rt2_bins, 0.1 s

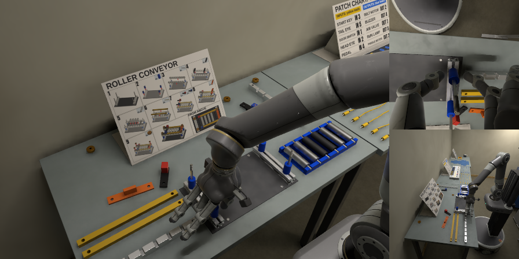R 387 220 867, 4 8 -100, -5 100 7, 43, tips 0 -35 176, 30 122 159, 0 32 178, -30 119 162. Base. Camera -20 523 1635, 64 -38 -67, -52 -85 -1

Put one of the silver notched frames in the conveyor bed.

0 128 128 128 128 128 128 182 128 128 128 128 128 128 128 128 128 128 127 129 128 128 128
